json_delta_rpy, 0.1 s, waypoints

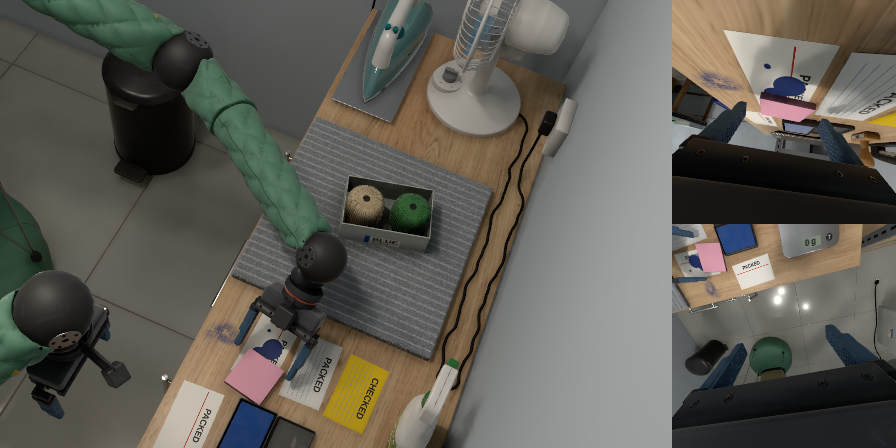R 761 -344 320, 0 0 -100, 0 -100 0, 110. L 949 -114 33, -14 -69 -71, 98 -19 0, 100. Camera 1101 -626 1447, -9 50 -86, 92 38 12

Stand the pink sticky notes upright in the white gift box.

{"right": {"position": {"x": 0.1, "y": 0.0, "z": 0.0}, "rotation": {"roll": 0.0, "pitch": -0.1, "yaw": 0.0}}, "left": {"position": {"x": 1.4, "y": -0.1, "z": -7.2}, "grip": 0.84}}
